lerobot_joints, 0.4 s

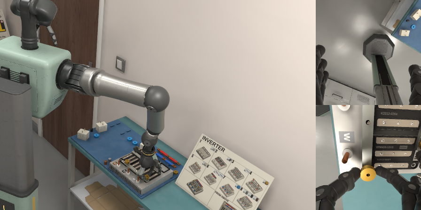R joints 49 107 -104 119 -31 -15 112, 202 -539 91, 9 -4 -100, 94 -33 9, 21, tips 0 -21 144, 23 79 144, 0 18 147, -23 77 145. L joints 150 37 -120 113 -84 46 -114, 438 209 547, 0 0 -100, 0 -100 0, 126, tips 0 76 145, 23 -74 147, 0 -74 147, -23 -74 147. Torso joints 921. Base. Camera -1084 -878 1239, 84 22 -49, 33 -93 14
{"right_j1.pos": 48.7, "right_j2.pos": 106.8, "right_j3.pos": -104.1, "right_j4.pos": 119.0, "right_j5.pos": -31.0, "right_j6.pos": -15.1, "right_j7.pos": 112.2, "right_grip.pos": 17, "right_thumb_x.pos": 0.0, "right_thumb_y.pos": -20.6, "right_thumb_z.pos": 144.2, "right_index_x.pos": 23.0, "right_index_y.pos": 79.2, "right_index_z.pos": 144.3, "right_middle_x.pos": 0.0, "right_middle_y.pos": 18.4, "right_middle_z.pos": 146.9, "right_ring_x.pos": -23.0, "right_ring_y.pos": 77.3, "right_ring_z.pos": 145.2, "left_j1.pos": 150.2, "left_j2.pos": 37.0, "left_j3.pos": -119.6, "left_j4.pos": 112.8, "left_j5.pos": -83.7, "left_j6.pos": 46.1, "left_j7.pos": -114.3, "left_grip.pos": 100, "left_thumb_x.pos": 0.0, "left_thumb_y.pos": 75.7, "left_thumb_z.pos": 144.9, "left_index_x.pos": 23.0, "left_index_y.pos": -74.1, "left_index_z.pos": 146.5, "left_middle_x.pos": 0.0, "left_middle_y.pos": -74.1, "left_middle_z.pos": 146.5, "left_ring_x.pos": -23.0, "left_ring_y.pos": -74.1, "left_ring_z.pos": 146.5, "t1.pos": 920.7, "forward.pos": 0.0, "left.pos": 0.0, "turn_left.pos": 0.0}

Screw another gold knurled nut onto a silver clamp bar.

{"right_j1.pos": 45.9, "right_j2.pos": 106.6, "right_j3.pos": -101.9, "right_j4.pos": 115.5, "right_j5.pos": -30.0, "right_j6.pos": -7.0, "right_j7.pos": 62.0, "right_grip.pos": 19, "right_thumb_x.pos": 0.0, "right_thumb_y.pos": -21.6, "right_thumb_z.pos": 144.2, "right_index_x.pos": 23.0, "right_index_y.pos": 78.5, "right_index_z.pos": 144.5, "right_middle_x.pos": 0.0, "right_middle_y.pos": 19.8, "right_middle_z.pos": 146.5, "right_ring_x.pos": -23.0, "right_ring_y.pos": 77.3, "right_ring_z.pos": 145.2, "left_j1.pos": 150.1, "left_j2.pos": 37.0, "left_j3.pos": -119.6, "left_j4.pos": 112.9, "left_j5.pos": -83.6, "left_j6.pos": 45.9, "left_j7.pos": -114.1, "left_grip.pos": 100, "left_thumb_x.pos": 0.0, "left_thumb_y.pos": 75.7, "left_thumb_z.pos": 144.9, "left_index_x.pos": 23.0, "left_index_y.pos": -74.1, "left_index_z.pos": 146.5, "left_middle_x.pos": 0.0, "left_middle_y.pos": -74.1, "left_middle_z.pos": 146.5, "left_ring_x.pos": -23.0, "left_ring_y.pos": -74.1, "left_ring_z.pos": 146.5, "t1.pos": 922.1, "forward.pos": 0.0, "left.pos": 0.0, "turn_left.pos": 0.0}
